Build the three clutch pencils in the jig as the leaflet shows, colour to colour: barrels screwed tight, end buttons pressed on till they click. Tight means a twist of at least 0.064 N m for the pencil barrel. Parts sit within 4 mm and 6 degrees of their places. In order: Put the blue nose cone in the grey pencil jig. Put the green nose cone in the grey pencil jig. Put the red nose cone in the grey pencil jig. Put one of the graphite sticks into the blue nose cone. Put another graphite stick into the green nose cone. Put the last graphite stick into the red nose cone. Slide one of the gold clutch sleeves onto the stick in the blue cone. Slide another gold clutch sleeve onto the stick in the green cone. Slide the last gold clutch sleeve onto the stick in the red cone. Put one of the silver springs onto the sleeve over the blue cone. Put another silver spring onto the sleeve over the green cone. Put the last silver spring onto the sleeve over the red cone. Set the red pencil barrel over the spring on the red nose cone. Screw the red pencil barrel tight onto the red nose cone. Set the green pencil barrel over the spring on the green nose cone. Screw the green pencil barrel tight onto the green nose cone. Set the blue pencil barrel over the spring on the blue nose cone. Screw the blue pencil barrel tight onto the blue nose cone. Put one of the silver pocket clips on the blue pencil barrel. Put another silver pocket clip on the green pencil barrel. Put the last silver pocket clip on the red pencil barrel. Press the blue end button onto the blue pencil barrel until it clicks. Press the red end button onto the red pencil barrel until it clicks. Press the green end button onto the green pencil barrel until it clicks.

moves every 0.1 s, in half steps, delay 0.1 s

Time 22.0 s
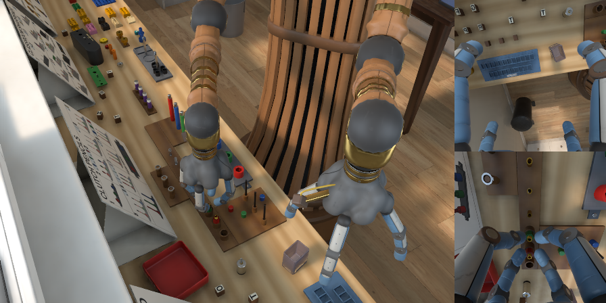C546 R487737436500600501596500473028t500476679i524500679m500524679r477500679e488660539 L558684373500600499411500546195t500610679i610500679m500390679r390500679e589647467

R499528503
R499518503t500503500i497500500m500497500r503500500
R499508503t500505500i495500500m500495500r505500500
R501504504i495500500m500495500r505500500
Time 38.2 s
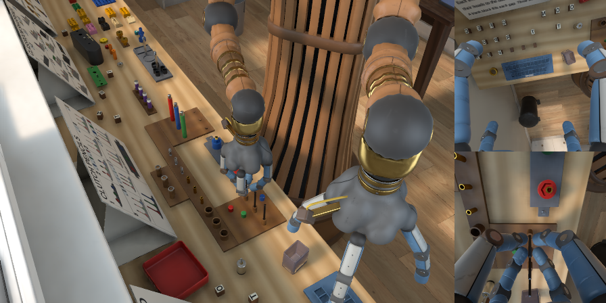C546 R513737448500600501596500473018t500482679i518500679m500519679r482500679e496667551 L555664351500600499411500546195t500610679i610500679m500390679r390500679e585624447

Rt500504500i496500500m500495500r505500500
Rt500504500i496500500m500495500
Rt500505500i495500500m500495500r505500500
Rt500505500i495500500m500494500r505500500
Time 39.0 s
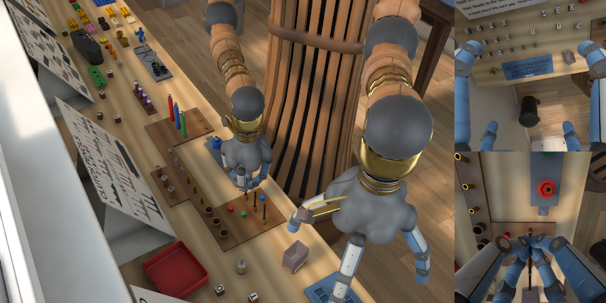C546 R513734448500600501596500473002t500490681i511500681m500511681r489500681e496667551 L555664351500600499411500546195t500610679i610500679m500390679r390500679e585624447

R498454507t500510492i485500489m500483488r515500489
R491458527t500511493i484500490m500483489r516500490
R480462548i485500492r515500491
R469468571m500484491
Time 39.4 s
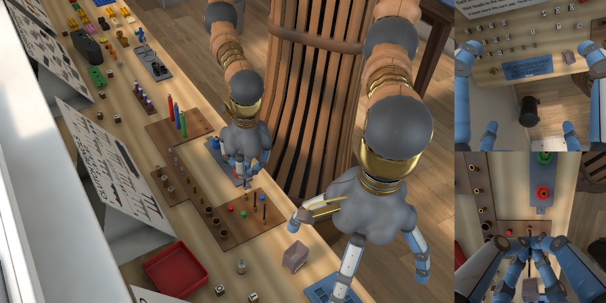C546 R511724452500600500596500473000t500490679i510500678m500510679r490500679e496667552 L555664351500600499411500546195t500610679i610500679m500390679r390500679e585624447

R463472589
R462480598
R462486602
R460492603
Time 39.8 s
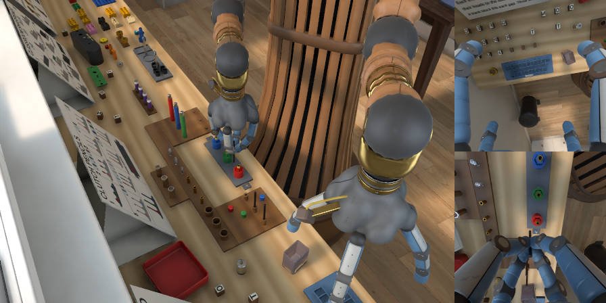C546 R504718471500600500596500473000t500490679i510500679m500510679r490500679e501672569 L555664351500600499411500546195t500610679i610500679m500390679r390500679e585624447

R461498600
R461504596
R463508589
R471514575
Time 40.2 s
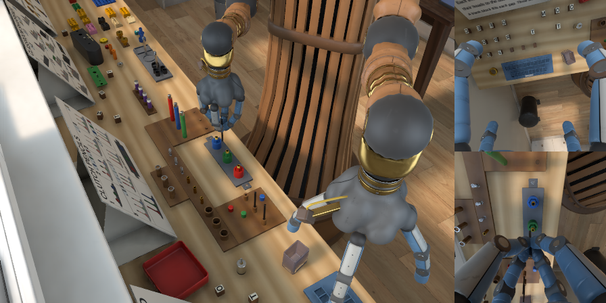C546 R495718492501600500596499473000t500490679i510500679m500510679r490500679e513675588 L555664351500600499411500546195t500610679i610500679m500390679r390500679e585624447

R480518559
R488518537
R492518518
R497510508
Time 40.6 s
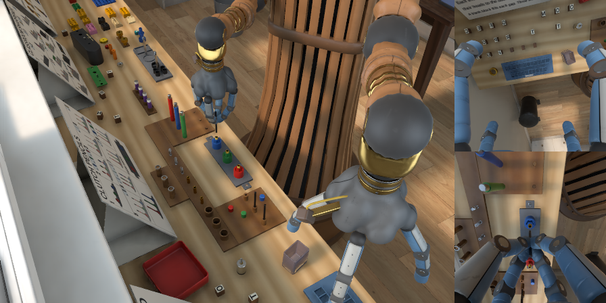C546 R491722502500600501596500473000t500490679i510500679m500510679r490500679e521674599 L555664351500600499411500546195t500610679i610500679m500390679r390500679e585623447

R500504504
hold
hold
hold
R501502502
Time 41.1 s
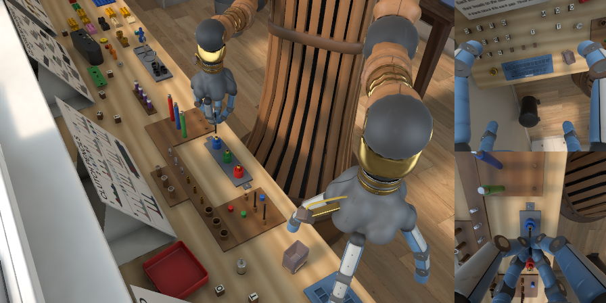C546 R491722503500600501596500473000t500490679i510500679m500510679r490500679e521674599 L555664351500600499411500546195t500610679i610500679m500390679r390500679e585624447

R501506502
R499510503
R499510503
R501508502
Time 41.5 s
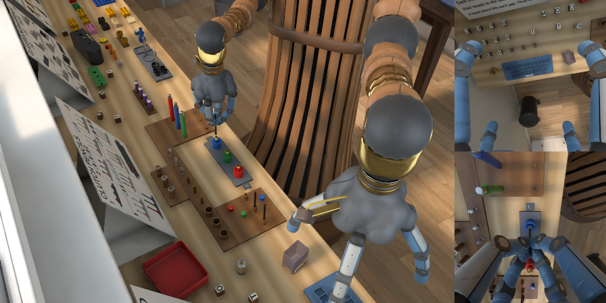C546 R491724503500600501596500473000t500490679i510500679m500510679r490500679e521674599 L555664351500600499411500546195t500610679i610500679m500390679r390500679e585624447

R501508502
R501508502
R499506503
R499506503
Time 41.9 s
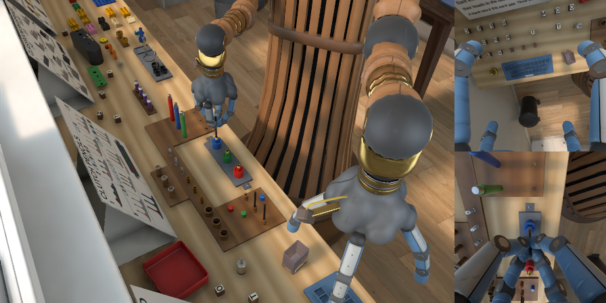C546 R491726503500600501596500473000t500490679i510500679m500510679r490500679e522674600 L555664351500600499411500546195t500610679i610500679m500390679r390500679e585624447

R499508503
R499510503
R499510503
R501510502
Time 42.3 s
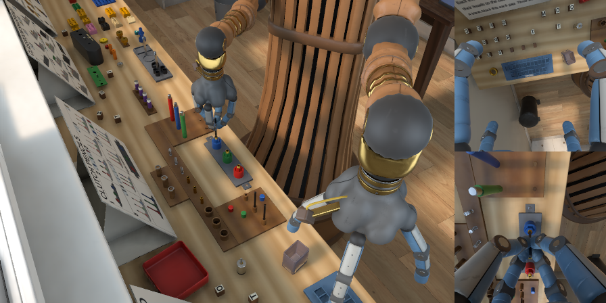C546 R491728503500600501596500473000t500490679i510500679m500510679r490500679e522673600 L555664351500600499411500546195t500610679i610500679m500390679r390500679e585624447

R500510500
R500510500
R498510501
R499510503
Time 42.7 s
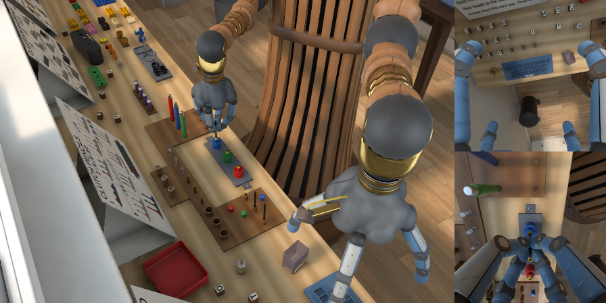C546 R491731502500600501596500473000t500490679i510500679m500510679r490500679e522673600 L555664351500600499411500546195t500610679i610500679m500390679r390500679e585624447

R499508503
R499508503
R499506503
hold
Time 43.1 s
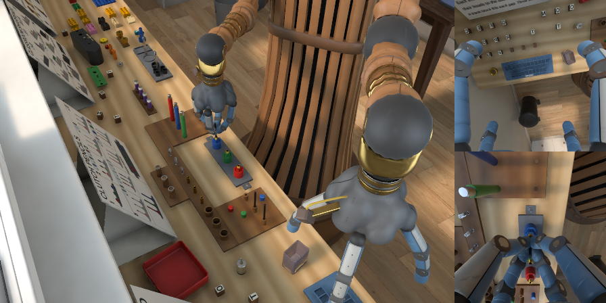C546 R491733502500600501596500473000t500490679i510500679m500510679r490500679e522673600 L555664351500600499411500546195t500610679i610500679m500390679r390500679e585624447

hold
R501502502t500506497i492500496m500492496r507500496
R501504502t500501500i499500500m500499500r501500500
Rt500499500i501500500m500501500r499500500
R501502502t500498500i502500500m500502500r498500500
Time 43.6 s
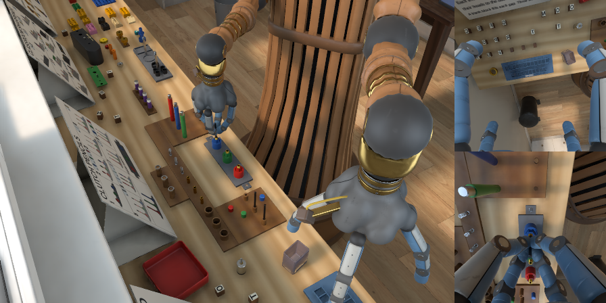C546 R491733502500600501596500473002t500489680i511500680m500511680r489500679e522673600 L555664351500600499411500546195t500610679i610500679m500390679r390500679e585623447

Rt500498499i502500499m500502499r498500499
R501498502t500497499i503500499m500503499r497500499
R500496504t500492499i508500499m500509499r492500499
R500490504t500492500i508500500r492500500
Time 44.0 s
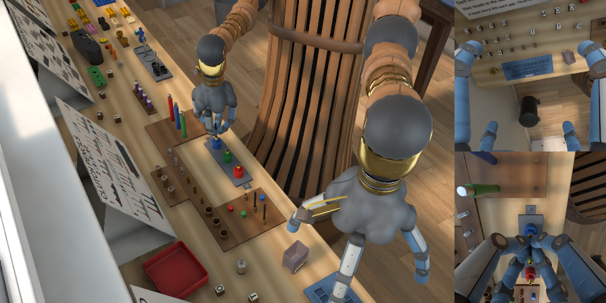C546 R491733503500600501596500473010t500485678i514500678m500515679r486500678e522673600 L555664351500600499411500546195t500610679i610500679m500390679r390500679e585624447

R501476502
R501462502
R499454503m500501500
R500452500
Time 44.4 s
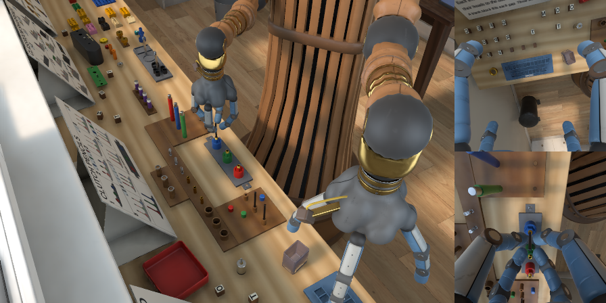C546 R491727503500600501596500473022t500479679i520500679m500521679r480500678e522673600 L555664351500600499411500546195t500610679i610500679m500390679r390500679e585624447

R509458484
R518466463
R529476436
R538484413
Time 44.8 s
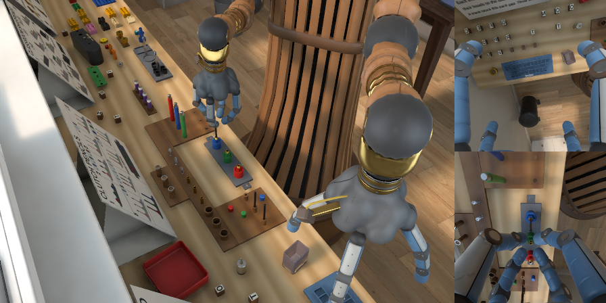C546 R495718494500600501596501473022t500479679i521500679m500521679r479500678e515674592 L555664351500600499411500546195t500610679i610500679m500390679r390500679e585624447

R539490404
R541496403
R543498405
R541500403
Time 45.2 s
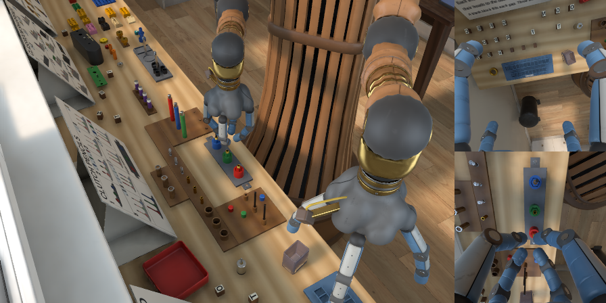C546 R504717473499600502596502473022t500479679i521500679m500521679r479500678e503673572 L555664351500600499411500546195t500610679i610500679m500390679r390500679e585624447

R541502405
R543504409
R540506412
R534508419
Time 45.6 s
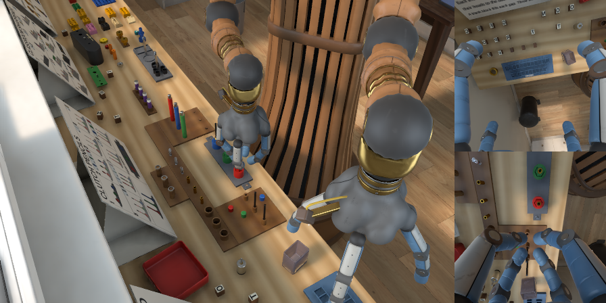C546 R512718454499600502596502473022t500479679i521500679m500521679r479500678e497669556 L555664351500600499411500546195t500610679i610500679m500390679r390500679e585624447

R528512434
R523514448e490472444
R515514466
R507512480
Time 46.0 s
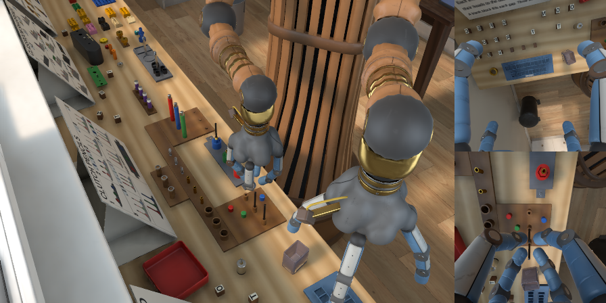C546 R518721440499600502596502473022t500479679i521500679m500521679r479500679e494662540 L555664351500600499411500546195t500610679i610500679m500390679r390500679e585624447

R503508492
R500502500
hold
hold
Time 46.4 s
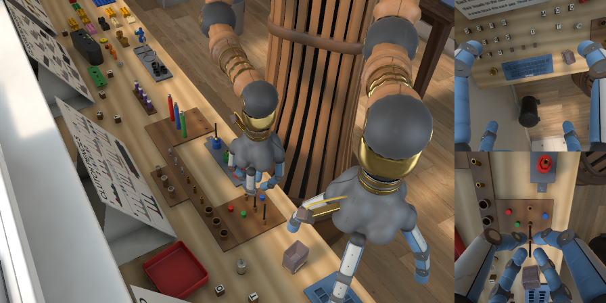C546 R519723438500600501596501473022t500479679i521500679m500521679r479500679e494661538 L555664351500600499411500546195t500610679i610500679m500390679r390500679e585624447

R499516503
R501536502
R501546502
R501548502
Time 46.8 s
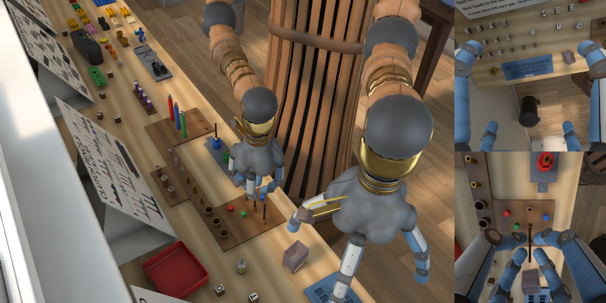C546 R519728438500600501596500473022t500479679i521500679m500521679r479500679e495661539 L555664351500600499411500546195t500610679i610500679m500390679r390500679e585624447

R499538503
R499524503t500503500i497500500m500498500r502500500
R499512503t500505500i495500500m500495500r504500500
hold
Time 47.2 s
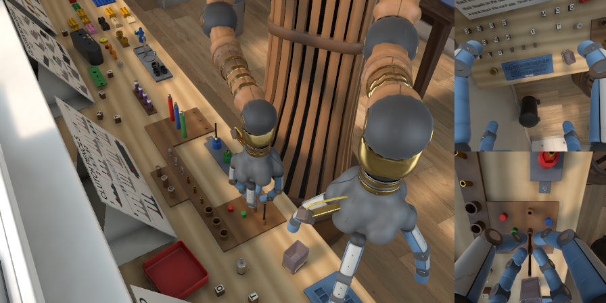C546 R519736438500600501596501473020t500481679i520500679m500520679r480500679e495661539 L555664351500600499411500546195t500610679i610500679m500390679r390500679e585624447

Rt500505500i495500500m500495500r505500500
R499498503t500505500i495500500m500495500r505500500
Rt500505500i495500500m500495500r505500500
Rt500505500i494500500m500495500r505500500
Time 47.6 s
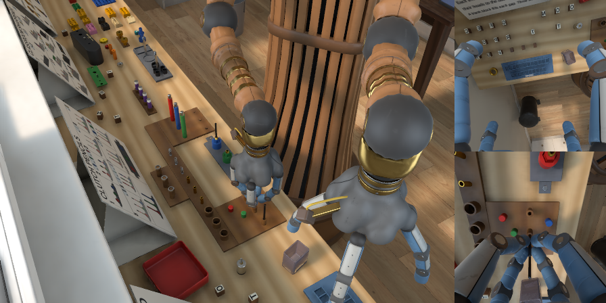C546 R519736438500600501596500473007t500488679i513500679m500514679r486500679e495661539 L555664351500600499411500546195t500610679i610500679m500390679r390500679e585624447

Rt500505500i494500500m500494500r505500500
R499492503t500506499i493500499m500494499r506500499
R499478503t500502499m500497499r507500499
R499466503t500505497i492500495m500492495r507500496
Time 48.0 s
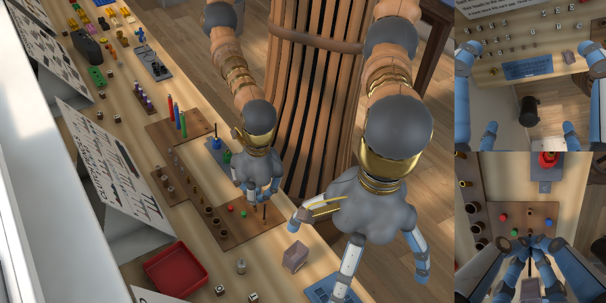C546 R519735438500600501596500473002t500490680i511500681m500512681r488500680e495661539 L555664351500600499411500546195t500610679i610500679m500390679r390500679e585624447

R499458503t500508495i487500492m500486492r512500492
R500454504t500512493i483500489m500482489r516500489
R494456517
R484462538
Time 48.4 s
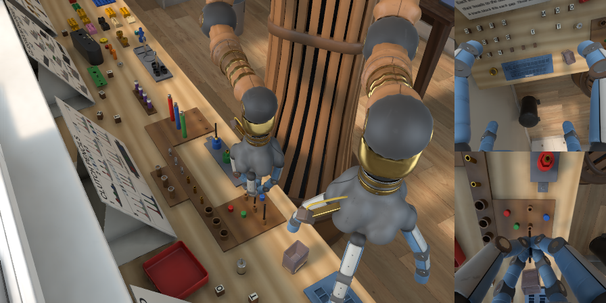C546 R519726438500600500596500473000t500491679i509500680m500511680r490500679e495661539 L555664351500600499411500546195t500610679i610500679m500390679r390500679e585624447

R474470561
R466474581
R464480593
R464484597
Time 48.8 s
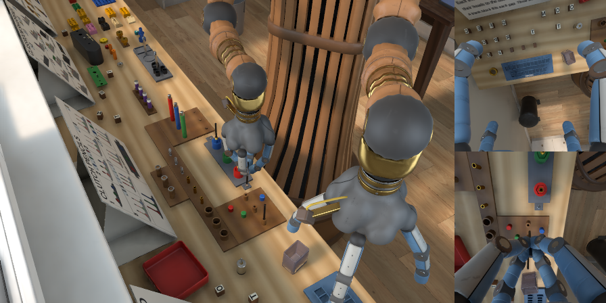C546 R512719455500600500596500473000t500491679i509500680m500511680r490500679e496669556 L555664351500600499411500546195t500610679i610500679m500390679r390500679e585624447

R464488597
R464494597
R466500592
R469506582
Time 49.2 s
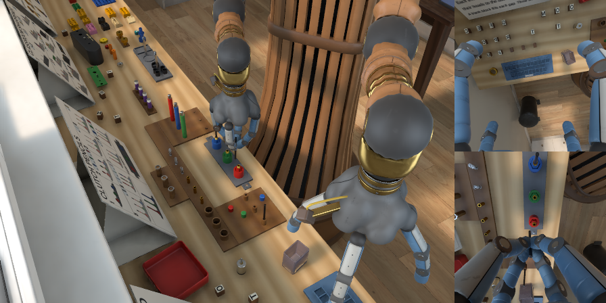C546 R505717473501600500596499473000t500491679i509500680m500511680r490500679e502673571 L555664351500600499411500546195t500610679i610500679m500390679r390500679e585624447

R473514566
R479518553
R487520535
R494518517
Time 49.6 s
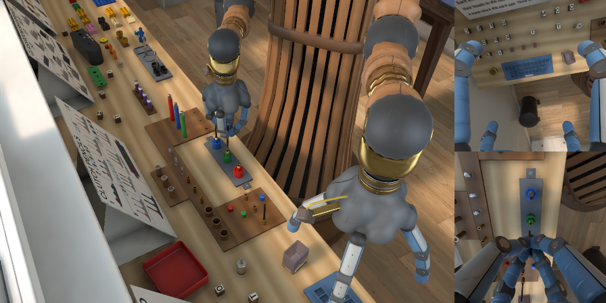C546 R500720486500600500596500473000t500491679i509500680m500511680r490500679e511674585 L555664351500600499411500546195t500610679i610500679m500390679r390500679e585623447

hold
hold
hold
R500500504
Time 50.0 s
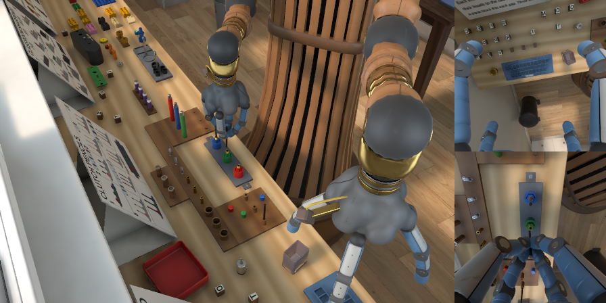C546 R499722487500600501596500473000t500491679i509500680m500511680r490500679e512674587 L555664351500600499411500546195t500610679i610500679m500390679r390500679e585623447

R501504504
R501510504
R501512504
R499510503
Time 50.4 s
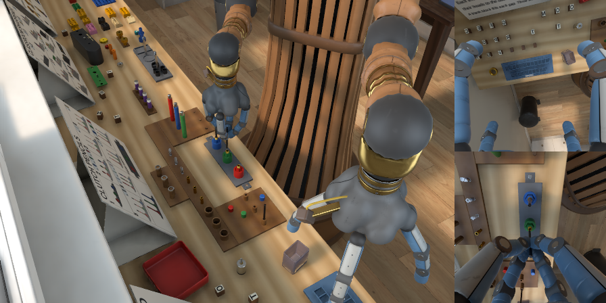C546 R500724487500600501596500473000t500491679i509500680m500511680r490500679e513674587 L555664351500600499411500546195t500610679i610500679m500390679r390500679e585624447

R499510503
R501510502
R501508504
R500506504
